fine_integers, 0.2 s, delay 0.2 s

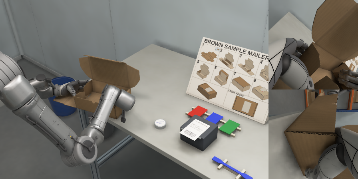R 648 -139 831, 74 20 -65, -24 97 1, 26, tips 15 29 134, 25 72 135, 7 70 135, -12 71 131. L 581 69 837, 17 -97 -17, -98 -18 0, 104, tips 7 26 124, 24 -128 124, 7 -126 126, -12 -128 122. Base. Camera -249 -1177 1846, 56 60 -57, 69 -72 -8
64794,-13914,83105,-2723,22605,1466,2606,1502,2900,13404,2500,7245,13537,653,7009,13513,-1176,7076,13126,58107,6872,83746,14771,-12375,12422,10370,708,2551,12399,2447,-12766,12366,675,-12587,12585,-1158,-12776,12220,0,0,0

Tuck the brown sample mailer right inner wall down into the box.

64805,-13903,83083,-2715,22587,1450,1976,1553,3497,13291,2453,6950,13491,654,6841,13497,-1177,6704,13127,58123,6835,83696,14793,-12354,12448,10370,551,1154,13167,2446,-11817,12911,673,-11893,13001,-1144,-12550,12335,-4,-1,2
